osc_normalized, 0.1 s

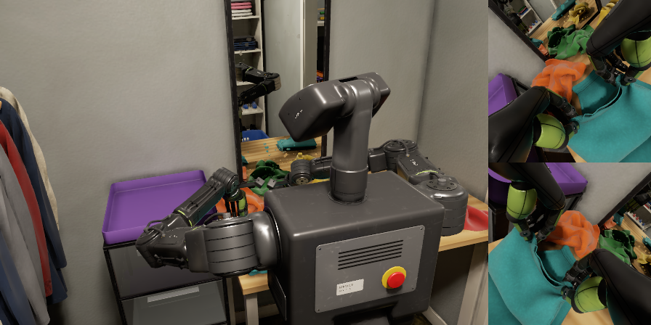R 561 -23 886, -3 6 -100, 95 31 -1, 0, tips 17 43 122, 21 57 125, 4 55 124, -12 52 121, -28 54 109. L 572 99 891, -4 -7 -100, -95 31 2, 0, tips 21 -46 121, 25 -60 126, 4 -58 126, -13 -52 122, -27 -54 110. Base. Camera -525 300 1580, 90 -18 -40, -22 -97 -6

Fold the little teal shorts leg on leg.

[0.038, -0.004, -0.039, -0.002, 0.012, 0.000, 1.00, 0.000, 0.000, 0.000, 0.000, 0.000, 0.000, 0.000, 0.000, 0.000, 0.000, 0.000, 0.000, 0.000, 0.000, 0.000, 0.040, -0.002, -0.040, 0.005, 0.008, 0.000, 1.00, 0.000, 0.000, 0.000, 0.000, 0.000, 0.000, 0.000, 0.000, 0.000, 0.000, 0.000, 0.000, 0.000, 0.000, 0.000, 0.000, 0.000, 0.000]
